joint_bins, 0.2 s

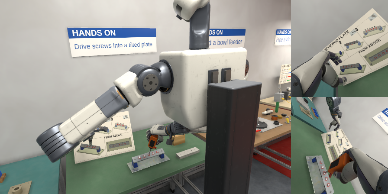R joints 10 21 -80 120 -40 -67 45, 330 69 200, 49 3 -87, 68 62 40, 36, tips 15 22 124, 21 72 126, 3 74 126, -12 63 121, -28 68 109. L joints 4 62 -31 97 -1 -18 65, 559 397 195, 42 -3 -91, -90 7 -42, 50, tips 15 -14 124, 23 -79 126, 6 -79 125, -10 -40 66, -21 -39 59. Torso joints 931. Base. Camera -455 463 701, 88 -40 -26, -43 -90 -5

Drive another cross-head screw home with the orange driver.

132 130 127 130 134 130 122 55 128 128 128 128 128 128 128 128 128 128 128 128 128 128 128 128 128 128 128 128 128 128 133 128 128 128 128 128 128 128 128 128 128 128 128 128 128 128 128 128 128 128
